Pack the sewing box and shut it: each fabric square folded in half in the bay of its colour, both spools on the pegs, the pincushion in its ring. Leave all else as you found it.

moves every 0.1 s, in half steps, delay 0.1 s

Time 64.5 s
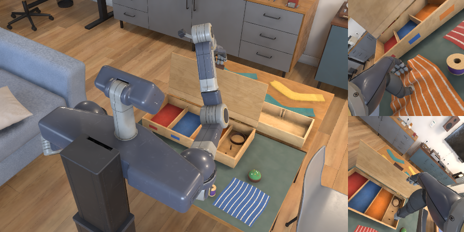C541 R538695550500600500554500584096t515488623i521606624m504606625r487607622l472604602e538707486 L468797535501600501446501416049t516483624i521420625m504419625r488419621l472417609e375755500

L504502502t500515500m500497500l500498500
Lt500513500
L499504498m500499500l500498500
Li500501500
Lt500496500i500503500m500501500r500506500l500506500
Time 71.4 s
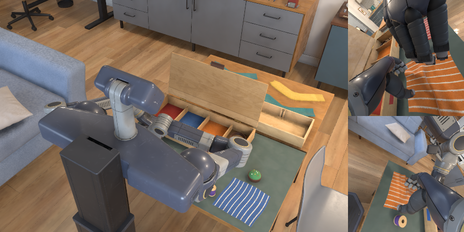C541 R467776512501600499432501573064t515508625i521586625m504587625r488588622l473590609e559737469 L473789542501600500404501527065t515493624i521413625m504413625r488413622l473411609e378734522

R466548517501488502500l500501500 L502508499501520502500
R472542516501488502500 L502506499501516502500
R477536512500490500500 L502504499500514500500
R482526509500494500500 L503502498500510500500
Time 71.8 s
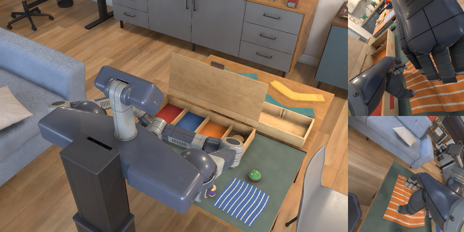C541 R460787516500600500424500566066t515506625i521587625m504587625r488588622l473590609e553740472 L474791543500600500408500540065t515493624i521413625m504413625r488413622l473411609e381735525

R487516506501496502500 L502502499500506500500
R494508502
hold
hold
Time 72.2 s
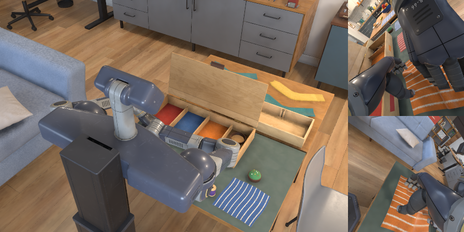C541 R457791518500600500422500563066t515506625i521587625m504587625r488588622l473590609e550741473 L474791543500600500411500545065t515493624i521413625m504413625r488413622l473411609e382736525

hold
hold
hold
R502496496
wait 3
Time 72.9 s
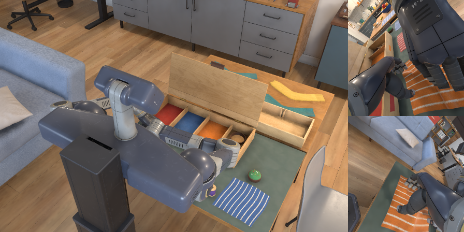C541 R457791518500600500422500563066t515506625i521587625m504587625r488588622l473590609e551741473 L474791543500600500411500545065t515493624i521413625m504413625r488413622l473411609e382736525

R499506498 L501504497502502499500
R497516499501498502500 L502514496501502497500
R497522499 L502520496
R499522498503500501500 L501518497
R499518498 L501514497
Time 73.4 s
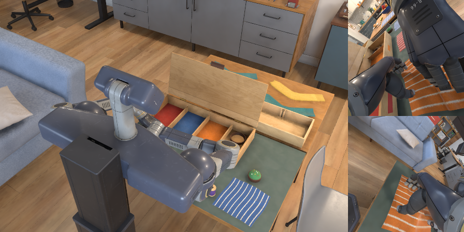C541 R457793518499600500422499562066t515506625i521587625m504587625r488588622l473590609e550743472 L474794543502600500411501546065t515493624i521413625m504413625r488413622l473411609e383738525

R501510497 L501510497
R501506497 L501506497
R501504497 L501504497
R501506497 L501502497
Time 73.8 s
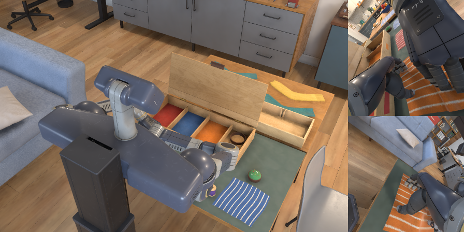C541 R456797518499600501422498562066t515506625i521587625m504587625r488588622l473590609e550745471 L474797543502600500411502546065t515493624i521413625m504413625r488413622l473411609e383739524

L501504497
R502504499 Lt501500500
Lt501500500
R502502499t501500499
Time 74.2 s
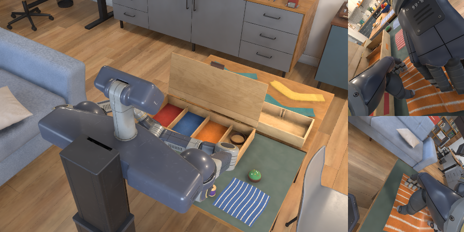C541 R456797518499600501422499562066t515506625i521587625m504587625r488588622l473590609e549745471 L474797542501600500411501546065t514494624i521413625m504413625r488413622l473411609e383739524

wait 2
Lt502500501m500500501
hold
Rt500504501i500499500r500493500l500493500 Lt501498500i500501500r500506500l500506500
R501502497t500509501i500496500m500498500 L499502498t501492500i500504500m500501500
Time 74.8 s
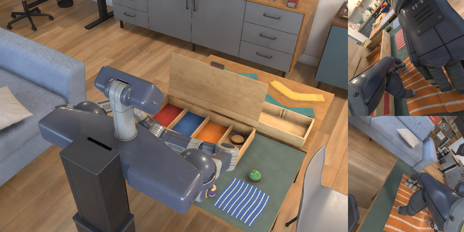C541 R456797518499600501422498562066t515506624i521587625m504587625r488588622l473590609e550745471 L474797542501600500411501546065t514494624i521413625m504413625r488413622l473411609e383739524

R501504497t501515500i500493500m500496500 Lt501486499i500507500m500503499
Rt501518499i500493500 Lt501484499i500508500m500504499
R500502500i500494500m500496500r500499500 Lt501484499i500506500m500505500r500502500l500502500
Rt501517498i500495499m500495499r500497500l500497500 Lt501485498i500507499m500506500r500505500l500504500
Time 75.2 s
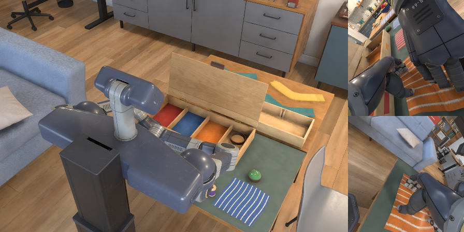C541 R456797518499600501422499562058t515510624i521581625m504585625r488581622l473583609e550745471 L474797543501600501411501546054t515487624i521420625m504416625r488419622l473417609e383739524

Rt501514498i500494499m500493499r500495500l500495500 Lt501486498i500507499m500506500r500506500l500506500
Rt501511498i500494499m500492499r500494500l500494500 Lt501488498i500506499m500506499r500506500l500506500
Rt501509499i500495500m500494500r500494500l500495500 Lt501492499i500506500m500506500r500506500l500506500
Rt500507499i500495500m500495500r500495500l500495500 L499502498t500494499i500505500m500506500r500505500l500505500
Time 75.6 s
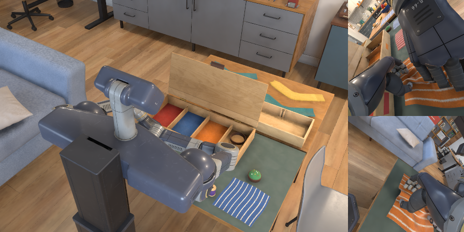C541 R456797518499600501422499562035t515526623i521574624m504578624r488577622l473578609e550745471 L474797542502600500411501546033t516472622i521427624m504422625r488424622l473423609e383739524

R501502497t500506499i500495500m500495500r500495500l500495500 Li500506500m500506500r500505500l500504500
Ri500495500m500494500r500496500l500496500 Lt500496499i500507499m500505499r500504500l500504500
Rt500504500i500496500m500494500r500496500l500496500 Lt500496500i500507499m500505500r500504500l500504500
R502504496t500503500i500497500m500494500r500496500l500497500 Li500507499r500503500
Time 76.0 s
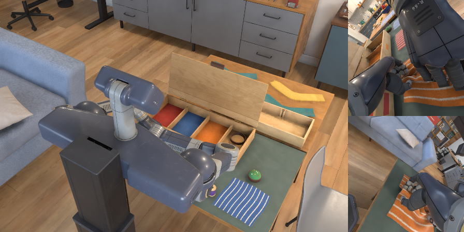C541 R456797518499600501422498562022t516534621i521568624m504575625r488570622l473572609e550745471 L475797542502600500411502546022t516467622i521430625m504429624r488431622l472429609e383740524

Rt500504499i500497499m500494499r500496500l500496500 Lt500497500i500506499m500503500r500503500l500503500
Rt500504499i500496499m500493499r500497500l500496500 L500504500t500496499i500507499m500504499r500503500l500503500
Rr500497500 Lt500496499r500504500l500504500
Lm500504500
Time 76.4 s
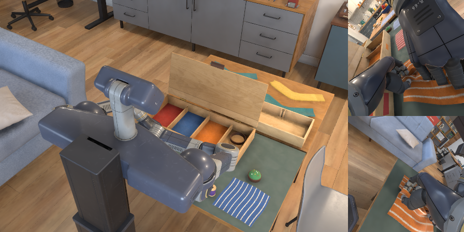C541 R456797518498600502422498562014t516538621i521564624m504571625r488566622l473568609e550745471 L475797542502600500411502546014t516463621i521436624m504432624r488435622l472433609e383740524

Rt500502500i500499500m500496500l500499500 Lt500498500i499504500l500502500
Ri500499500m500496500r500499500l500498500 Lt500498500i499505499m500502500r500502500l500502500
Rt500502500i500498500m500495500r500498500 Lm500502500
Rl500498500 L497504502t500501501i500504500r500502500l500502500
Rm500495499r500498500 Lm500502500r500502500
Ri500499500m500495499l500498500 L497502502t500500501i500504499l500502500
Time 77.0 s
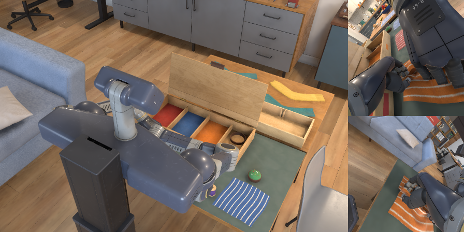C541 R456797518498600502422498562008t516541621i521561623m504568625r488563622l472565609e550745471 L475797542502600500411502546007t516459621i521438624m504436624r488439622l472437609e383740524

R503502498r500498500 Lt500498500i500505499m500502500r500502500l500502500
L497502499m500502500r500502500
L497500499t500498499i500505499l500502500
R501500497m500497500l500499500 Lt500498499i500505499m500502500r500502500
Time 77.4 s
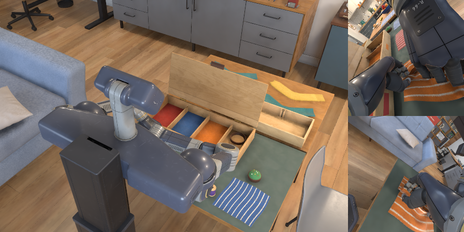C541 R456797518499600501422498562006t516542621i521559623m504565624r488560622l472562609e550745471 L475797542502600500411502546005t516459622i521439625m504438624r488441622l472440609e383740524

hold
Ri500499500
Rr500499500 Lt500498500i500503499m500502500r500501500l500501500
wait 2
Rl500499500 Li500504499r500501500l501501500
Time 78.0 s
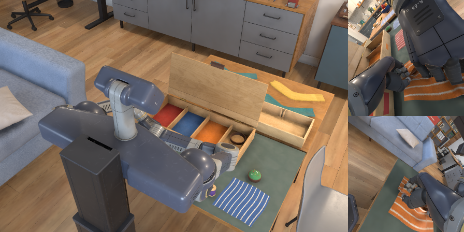C541 R456797518499600501422498562005t516542621i521559623m504564625r488559622l472562609e550745471 L474797543502600500411502546001t516458622i521442624m504440625r488444622l472442609e383739524

R501498497 L499496498t500497499
R502492496 L499490498m500502499
R501482494 L502482499r500501500l500501500
R501472494t500501500m500499500 L502472499498500501500m500501500
R501468497498500501500i500499500 L502468499
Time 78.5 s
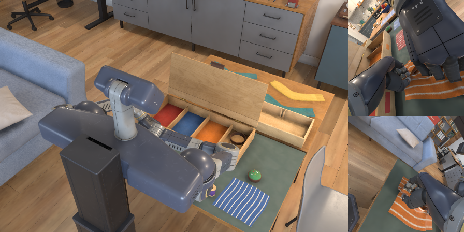C541 R457796518499600501422498562004t516542621i521558623m504562624r488559622l472561609e550745471 L474795543502600500411501546000t516458622i521443624m504442624r488445622l473443609e383739524

R501468497 L502468499
R502470496m500499500r500499500 L502470499i499504499m500501500
R502470496t500501500i500499500l500499500 L502470499e500482507
R502470496 L502468499r500501500l500501500e500480507
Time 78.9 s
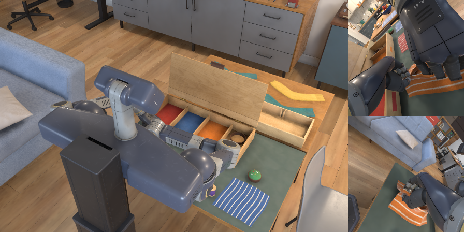C541 R457789518498600500422499562003t516542621i521558624m504562624r488559622l472561609e551742472 L474789543501600499411501546000t516458622i521443624m504442624r488445622l473443609e383736526

R502472496m500499500r500499500 L502468499t500496499e499484506
R502472496t500502500i500499500 L501468497e499486506
R501470494m500499500l500499500 L501470497e499486506
R502468496i500498500m500499500r500499500 L501470497i500505499m500501500e499486506
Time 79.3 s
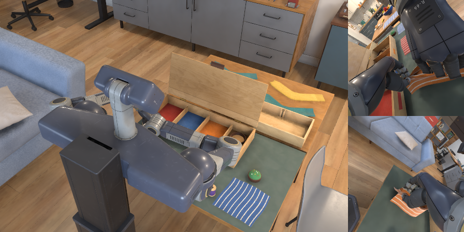C541 R457784518498600500422499562002t516543621i521558624m504561624r488558622l472560609e552739473 L474783543501600499411501546000t516458622i520443625m504443624r488446622l472444609e382732527

R502468496m500499500 L502470499
R502472496t500502500m500499500r500498500l500499500 L502472499t500495499r500501500l500501500
R501474497t500503499i500497499 L502476499
R501480497m500499500l500499500e502484506 L499480498i500505498m500501499
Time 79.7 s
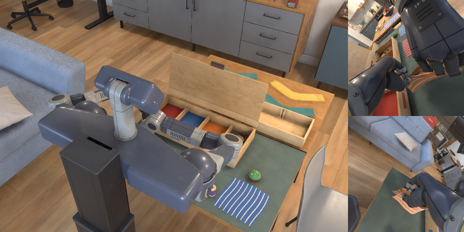C541 R458776517498600500422499562001t516543622i521558624m504559624r488557622l472559609e552736474 L474776544501600499411501546000t516458622i521443625m504443624r488446622l472444609e382729528

R501486497t500503499m500498500 L499486498t500494498i500506498m500502500r500501500l500501500
R501492497 L501492497
Rr500499500l501499500 L501496497
Ri500496499 Lr500501500l500501500
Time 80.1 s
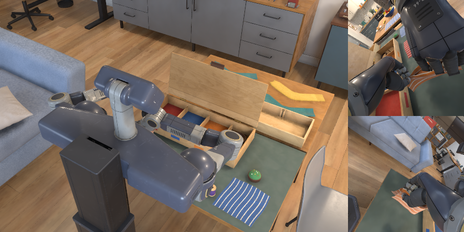C541 R458773517499600500422499563000t516543622i521557624m504558624r488556622l472558609e552734475 L474773544501600499411501546000t516458623i521443625m504444625r488448622l472446609e382728528

Lt500496499
Rt500504499 Lt500497499i500505499
Lt500498499i500504499
Rl500499500 Lt500499500
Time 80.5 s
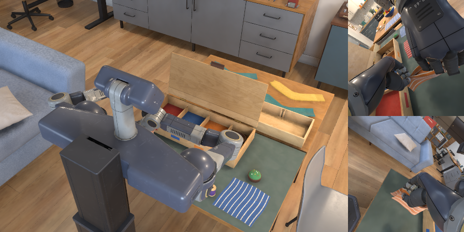C541 R458773517499600500422499562000t516543622i521557624m504557624r488555622l473557609e552734475 L474773544501600499411501546000t515458623i521444625m504444625r488448622l472447609e382728528

Rm500499500r500499500 Lt500499500i499503499m499500500r500501500
Lt500500501i499502499m500499500
Ri499495499 Li500501500l500501500
Lt500501500
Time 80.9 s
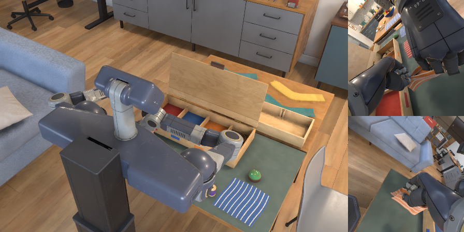C541 R458773517498600500422499562000t516544622i521557625m504557625r488554622l473556609e552734475 L474773544501600499411501546000t515459624i521444625m504445625r488449622l472447609e382728528

Rt500505499
Rm500499499r500499500l500499500 Li500502500m500501501r500501500
Ri500495498
hold
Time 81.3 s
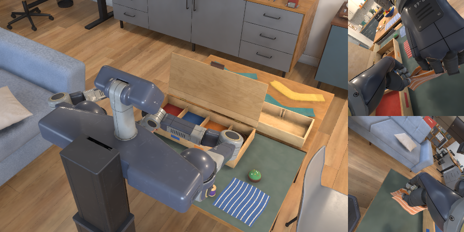C541 R458773517498600500422499562000t516543623i521557625m504557624r488554622l473556609e552734475 L474773544501600499411501546001t515461624i521445625m504444625r488450622l472448609e382728528

Rt500504498m500499500l500499500
Ri500495499 Ll500501500
Rt500503499
Rt500505499
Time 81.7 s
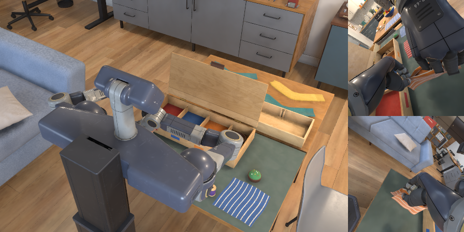C541 R458773517498600500422499562000t516543622i521557625m504556624r488553622l473554609e552734475 L474773544501600499411501546001t515461624i521446626m504445626r488450622l472448609e382728528

hold
Rt500504499m500499500r500499500
Rt500502499i500496499l500499500
Rt500501500i500497499r500498500
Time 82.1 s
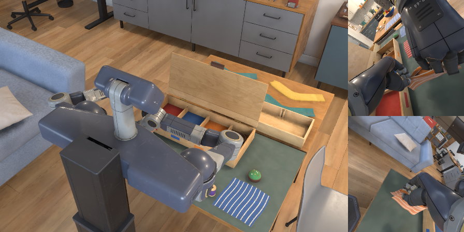C541 R458773517498600500422499562000t516543623i521557626m504556625r488553622l473554609e552734475 L474773544501600499411501546001t515461624i521446626m504445626r488450622l472449609e382728528

Rt500499500
Ri500498499
Rt500499500
Rm500501501
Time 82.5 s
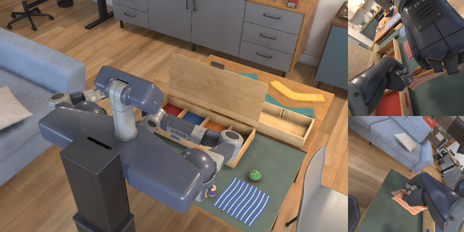C541 R458773517498600500422499562000t515542623i521556625m504556625r488551622l473553609e552734475 L474773544501600499411501546001t515461624i521446626m504445626r488450622l472449609e382728528

Rt500499500i500499500
hold
hold
hold
hold
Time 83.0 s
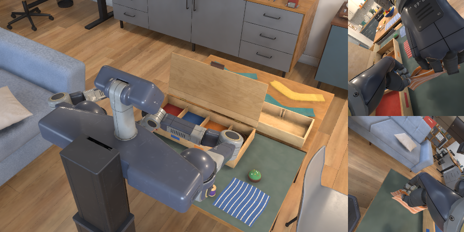C541 R458773517499600500422499562001t515540624i521555625m504556625r488551622l473553609e552734475 L474773544501600499411501546001t515461624i521446626m504445626r488450622l472449609e382728528

hold
Rt500500501
R503494498 L503494498
R509482499 L510482501501498497500
R520468501501500497500m500499500l500499500 L519470504
R528458503500502496500t500501500 L528458503500498496500e519480519
R534454504498502494500r500499500 L535454503498496494500e523478521
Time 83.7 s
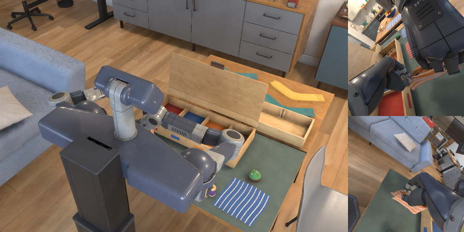C541 R460770518499600500422499562001t515540625i521555625m504556625r488551622l472553609e553732475 L476769544503600499411503545001t515461624i521446626m504445626r488450622l472449609e383727529

R538462504 L538462504498496494500
R541472505497500495500i500499500l500499500 L543474504498498494500
R545482507497502495500m500499500 L547486503498498494500
R546492506497502495500 L548492505498496494500
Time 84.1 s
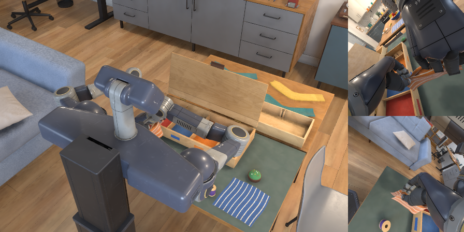C541 R467762519502600499422502563000t515540625i521555625m504556625r488550622l472552609e557727474 L484762546506600498410506543001t515461624i521446626m504445626r488450622l472449609e389724534

R551496505497502495500t500501500 L549494506500496493500
R554494506497502495500r500499500e527488483 L552494507500496493500
R555494508496502493500 L555494508498496494500e541496519
R556494509496502493500t500502499i500499500 L555494508498496494500
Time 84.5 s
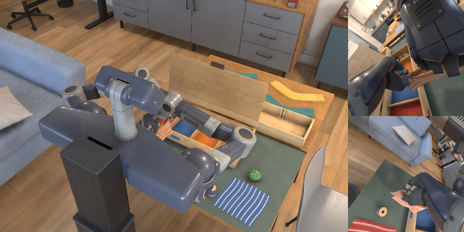C541 R479760521507600496424507564000t515540625i521555625m504555626r488550622l472551609e563725471 L496760548512599497409512540001t515461624i521446626m504445626r488450622l472449609e396725538

R556496509498500494500 L556494509500496493500
R556498507498500494500l500499500 L558496508500496493500
R559496507496502493500 L560496509500496493500
R560496509496502493500 L560498509500498493500
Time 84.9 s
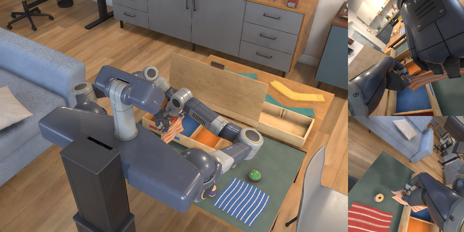C541 R492760523511599494425513565000t515540624i521555626m504555626r488549622l472551609e568723467 L509759550516599497409517538001t515461624i521446626m504445626r488450622l472449609e405725541

R560498512496502493500 L559498507498498494500e550500511
R561498511496502493500 L559496507498496494500e549496509
R560498509497500495500 L559496507500496493500e548500507
R561498511497502495500 L556496507500496493500e548504505
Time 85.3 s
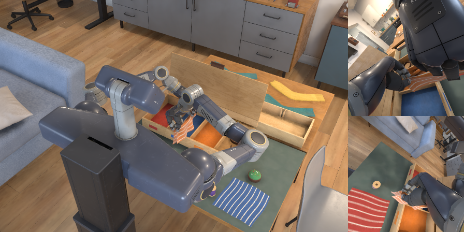C541 R505759526516598490426519565000t515540624i521555626m504555626r488549622l472550609e571722463 L522759553521598496409521535001t515461624i521446626m504445626r488450622l472449609e416725543

R559498510497502495500 L556496507500496493500e549504502
R557498511498502494500 L558498508500498493500e552502500
R556500509498500494500 L558502508500498493500
R560500509496500493500 L558504508498496494500
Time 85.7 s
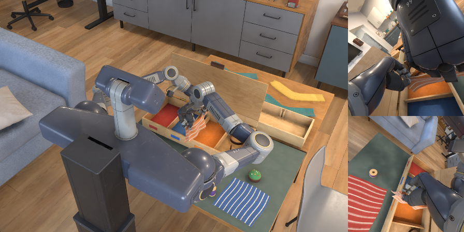C541 R518759529519597488428523566000t515540624i521555626m504555626r488549622l472550609e574721460 L535758555526596496409526533001t515461624i521446626m504445626r488450622l472449609e427725544

R563502509496502493500 L561504511498496494500
R563508509497502495500 L562506512500496493500
R563512509497502495500e508496490 L562510512500496493500
R558514508e506496494 L557514511
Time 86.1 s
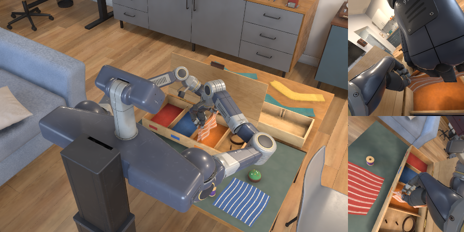C541 R532760531524596485429528565000t515540624i521555626m504555626r488549622l472550609e576720458 L549760558530595495410530531001t515461624i521446626m504445626r488450622l472449609e439726543

R545514507500500496500 L545518507500498496500
R533520503 L531522504
R519532500 L516534499
R509542496 L509540496
